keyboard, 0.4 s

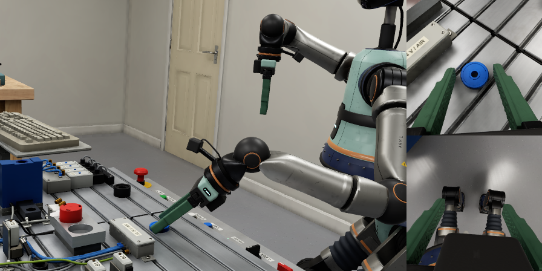R 190 195 1341, 0 100 0, 17 0 99, 80. L -55 373 889, -71 69 13, 17 0 99, 52. Camera 390, 2 21 98, 100 -7 0

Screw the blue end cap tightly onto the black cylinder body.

L> x21
